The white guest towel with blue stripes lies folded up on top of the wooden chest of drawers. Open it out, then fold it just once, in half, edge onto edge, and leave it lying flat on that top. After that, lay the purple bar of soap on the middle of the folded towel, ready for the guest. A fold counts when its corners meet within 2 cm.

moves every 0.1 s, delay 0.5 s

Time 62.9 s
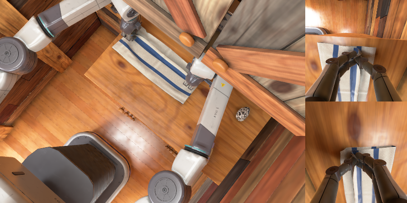C582 R537741304500600500436500423000t500494647i512506648m488506648e509680214 L480741352500600500564500576000t500506647i512494648m488494648e394685311

R500498499m500489495 L499498500m500512495
R501497501t500507496i500495497m500496497 L501497501t500493495i500505496m500505496
R502495502t500492498i500508499m500508499 L502495502t500508498i500492498m500492498
R501491502t500482499i500517499m500517499 L501491502t500518499i500483499m500483499
R499486499t500480499i500519499m500519499 L498486499t500520500i500482500m500482500
R495483495t500486500i500513500m500513500 L495483494t500514500i500487501
R487489491 L493488485m500494500
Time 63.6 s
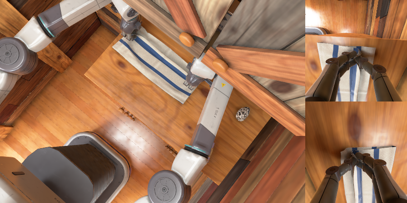C582 R538741305500600500436500423000t500494647i512506648m488506648e508680214 L480741353500600500564500576000t500506647i512494648m488494648e396685310

R479497489t500499500 L493497477i500499500
R476503490 L494503475
R480503492501500500500e506495492 L496504478500500499500
R487503495e502497497 L498503486
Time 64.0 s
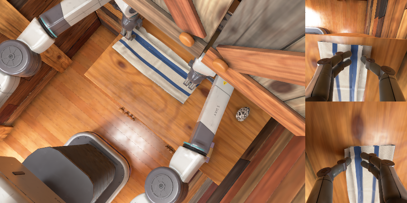C582 R538736305500600500436500423029t500476645i512522646m488522646e507678215 L481736353500600500564500576029t500524646i512477646m488478647e397682309

hold
L499498499
hold
hold
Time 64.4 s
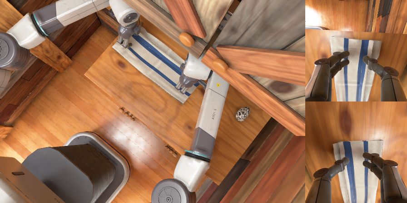C582 R529737302501600501436501423032t500475646i512524646m488524647e512674208 L479737344500600500564499576032t500525645i512476647m488476647e388681314

hold
R499498498
L499498499
hold
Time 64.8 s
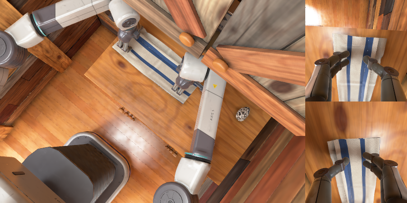C582 R528737302500600501436501423032t500475646i512524646m488524647e512673207 L479737343501600500564500576032t500525645i512476647m488476647e388682315

R499498499
hold
L498498499
R499503499 L498503499
R499510499500500499500 L499511499501500500500
R499514498 L499515499
R499511499 L499512499
R499506499 L499506499
hold
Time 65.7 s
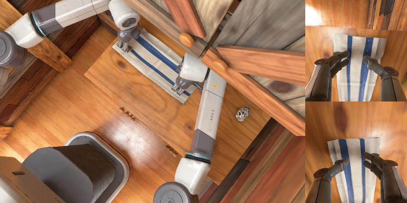C582 R528738302500600501436501423032t500475646i512524646m488524647e512673207 L479738343501600500564500576032t500525645i512476647m488476647e388682315

hold
hold
R502500502t500498500i500502500m500503500 L501500502t500502500i500497500m500498500
R504500504t500493500i500509500m500509500 L504500505t500507500i500490500m500491500
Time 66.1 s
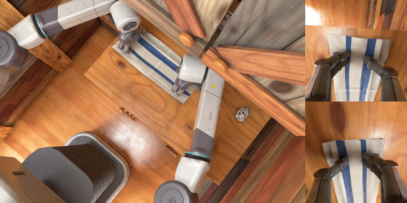C582 R528743302501600501436501423032t500475646i512524646m488524646e513675208 L479743343500600501564499576032t500525645i512476646m488476647e388684315

R505500506t500487500i500516500m500516500 L505500506t500513500i500483500m500484500
R505500506t500483500i500523500m500523500 L504500506t500517500i500477499m500478499
R505500506t500482500i500528499m500528499 L504500506t500518500i500472498m500473498
R505500505t500482500i500531497m500531497 L504500506t500519500i500469497m500470497
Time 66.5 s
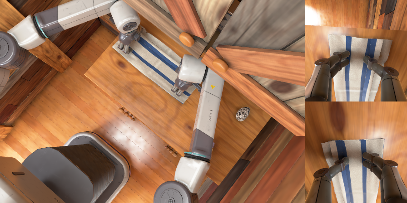C582 R529743302501600501436501423032t500475645i512524646m488524646e512676208 L479743343500600501564499576033t500526645i512476646m488475646e388684315

R504501505t500481500i500532495m500532495 L504500505t500519500i500469495m500469496
R504500505t500481499i500526494m500526494 L504499506t500519499i500477496m500481498
R504498505t500486499i500505500m500507499 L504499505t500515498i500498501m500500501
R503499503t500491498i500491503m500491503 L503499504t500510498i500510504m500510503
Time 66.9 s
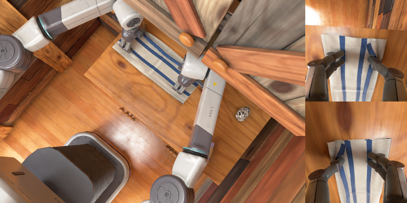C582 R531743305501600501436501423069t500458646i512545646m488545646e509678212 L482743346500600500564499576070t500542646i512455646m488455646e393685312

R501499501t500499500i500486505m500486505 Lt500501500i500513504
Rt500503500i500490503m500489503 Lt500497501m500506502
R499498498t500507501i500494502m500494502 Li500503501
Rt500511502i500493502m500493502 Lt500493502i500505502m500506502
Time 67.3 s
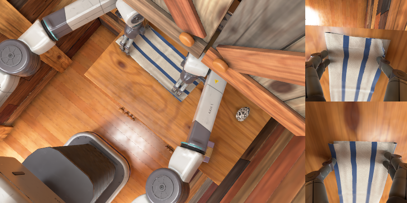C582 R534743308501600501436501423121t500437645i512575642m488576642e506680216 L484743349500600501564499576119t500563645i512426642m488429644e398686308

Rt500513502i500491502m500491502 Lt500489502i500507502m500509502
Rt500511501i500491502m500491502 Lt500488502i500509502m500510502
Lt500491501
Li500505500m500506500
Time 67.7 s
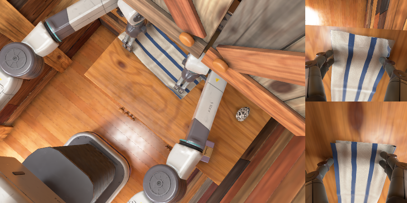C582 R534743308501600501436501423108t500438645i512563646m488563646e505681217 L485743350500600501564499576108t500564645i512438646m488438646e399686307

Rt500499500i500498500m500498500 Lt500499500i500502500m500503500
Rt500497500m500499500 Lt500502499i500501499m500501499
Rt500496499
Rt500498499 Lm500501499
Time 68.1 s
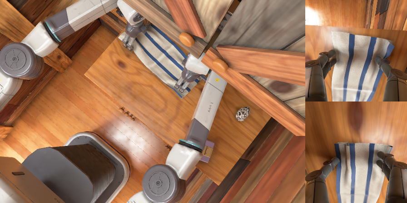C582 R534742308501600500436501423090t500450647i512557648m488557648e505681218 L485743350500600501564499576091t500553647i512444648m488445648e400686307

Lt500500499i500502499m500502499
Rt500499500i500499500m500499500 Li500502500m500502500
Rt500498500
Li500502500m500502500
Rt500497500i500501500m500501500 Lt500502500i500500501m500500501
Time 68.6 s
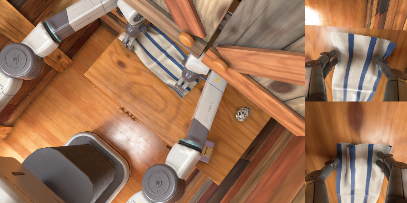C582 R534743308500600500436501423092t500448646i512557647m488557647e505681218 L485743350500600500565499576090t500553647i512445647m488447647e400686307

Rt500491500i500506500m500506500 Lt500509501i500494501m500493501
Rt500485500i500511500m500511500 Lt500516500i500486500m500488500
Rt500485499i500512499m500512499 Lt500517499i500484499m500483499
Ri500510499m500510499 Li500486499m500485499
Rt500495499i500506499m500507499 Li500494499m500487498
Rt500498500 Lt500503500i500499500m500494500
Lt500501500m500500501
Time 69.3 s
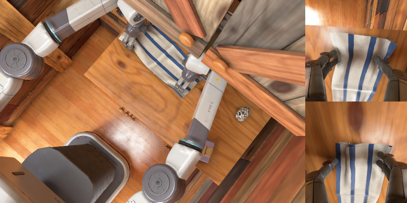C582 R534743309501600500436501423102t500441646i512560647m488560647e505681218 L485743350500600500564499576096t500558646i512444648m488445647e400686307

Lm500503501
Rm500499500 Lt500499500
R499495498i500499500 L498495498
R499489498m500498501 L498489498m500501500
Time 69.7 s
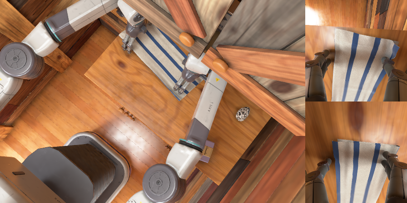C582 R534743309501600500436501423126t500429645i512573646m488572646e505681218 L485743350500600501564499576126t500572645i512428646m488427646e399686307

R498481498500500500500i500498501 L498481498
R498475498m500498500 L498475498500500501500
R498477499499500501500 L498477498
Ri500499500m500499500 L498489497
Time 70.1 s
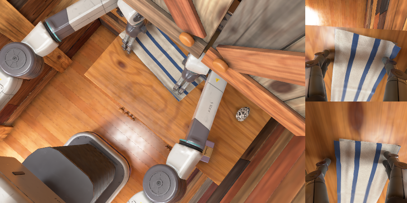C582 R534742309501600501436501423126t500428645i512573646m488573646e505681217 L485743350500600501564499576126t500572645i512429647m488429647e399686307

R498498498
hold
hold
hold
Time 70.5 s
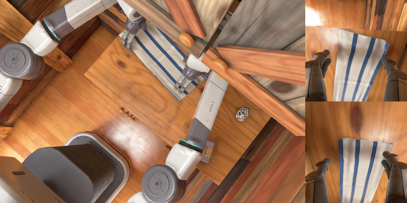C582 R534734309500600500436500423126t500428645i512571647m488570647e503678219 L485734350500600501564500576125t500572645i512429647m488430647e402682305

R498498497
L496498497
R498499497
hold
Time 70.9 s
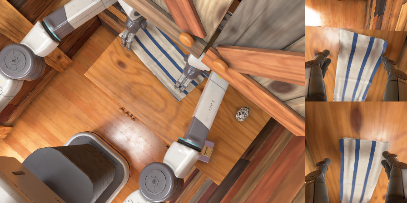C582 R534734309500600499436499423125t500428646i512570647m488571647e503678219 L485734350499600501564500576125t500572645i512429647m488430647e402682305

hold
hold
R501497485498491501500t500506500i500495500m500494500 L487503501499500499500t500503500i500497500m500496500
R503496472495480502500t500511500i500489500m500489500 L477508504
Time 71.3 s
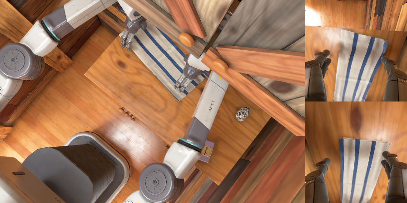C582 R534734309500600500436500423125t500428646i512570647m488571647e503678219 L485734350499600501565500576125t500572645i512429647m488430647e401682306

R504496465493475504500t500511500i500488500m500489500 L478512505
R504496461492472506500t500509500i500489500m500489500 L486515504t500501500
R506496456492468508500t500506500i500490500m500490500 L496514506
R507496454491466510500t500505500i500496500m500496500 L505508508
R508495452491465511500t500505500i500496500m500496500 L508504509
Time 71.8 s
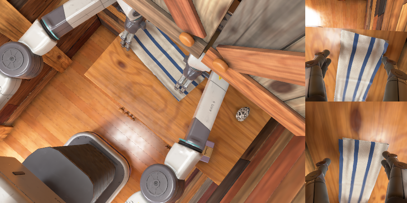C582 R535733304499600497444497418119t500431646i512568647m488567647e507676214 L482735351500600500564500577126t500573645i512428647m488427647e394682311

R508495451492465513500t500497500i500499500m500499500 L506503508
R507494452493466514500t500500501i500495500m500495500 L502503503
R507494452493465516500t500501500i500498500m500498500e509498483 L499502500
R507493453493466517500t500502500i500499500m500499500 L497500499500499500500
